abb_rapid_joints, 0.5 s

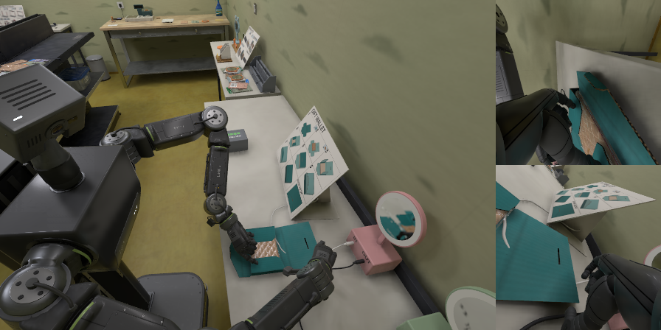R joints 71 23 -82 58 101 -34 -45, 680 -49 29, 25 14 -96, 44 86 24, 31, tips 13 9 91, 13 70 91, 5 36 63, -8 34 55, -18 33 50. L joints 94 30 -127 123 1 -45 42, 471 11 25, 71 5 -71, -7 100 0, 59, tips 11 9 103, 12 -89 103, 5 -36 62, -8 -33 56, -18 -33 50. Torso joints 696. Base. Camera 429 -382 759, 5 74 -67, 100 -6 0
T_ROB_R: MoveAbsJ [71.4,23.1,-81.6,58.1,101.2,-34.4,-45.3], vmax, fine, tool0;
T_ROB_R: g_MoveTo 31.0;
T_ROB_R: Set_thumb [12.9,9.2,91.0];
T_ROB_R: Set_index [12.7,69.5,91.3];
T_ROB_R: Set_middle [5.4,36.1,62.6];
T_ROB_R: Set_ring [-8.3,33.7,55.3];
T_ROB_R: Set_little [-18.2,32.9,49.8];
T_ROB_L: MoveAbsJ [94.1,30.4,-127.4,123.0,1.2,-44.7,42.2], vmax, fine, tool0;
T_ROB_L: g_MoveTo 59.0;
T_ROB_L: Set_thumb [10.9,8.7,102.5];
T_ROB_L: Set_index [12.3,-89.4,103.2];
T_ROB_L: Set_middle [5.4,-36.5,62.2];
T_ROB_L: Set_ring [-8.2,-33.5,55.6];
T_ROB_L: Set_little [-17.8,-32.8,49.9];
Set_torso [696.5];
Set_base [0.0,0.0,0.0];

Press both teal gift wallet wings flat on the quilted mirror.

T_ROB_R: MoveAbsJ [70.8,18.5,-81.2,50.2,100.4,-33.3,-48.1], vmax, fine, tool0;
T_ROB_R: g_MoveTo 31.5;
T_ROB_R: Set_thumb [13.0,9.3,91.0];
T_ROB_R: Set_index [12.6,69.0,91.4];
T_ROB_R: Set_ring [-8.3,33.8,55.4];
T_ROB_R: Set_little [-18.1,32.9,49.7];
T_ROB_L: MoveAbsJ [93.6,30.6,-127.3,122.7,0.7,-44.3,42.4], vmax, fine, tool0;
T_ROB_L: g_MoveTo 55.7;
T_ROB_L: Set_thumb [16.9,6.7,102.9];
T_ROB_L: Set_index [14.2,-86.2,104.2];
T_ROB_L: Set_middle [5.4,-36.5,62.3];
T_ROB_L: Set_ring [-8.3,-33.6,55.7];
T_ROB_L: Set_little [-17.6,-32.8,50.3];
Set_base [0.1,-0.1,0.0];
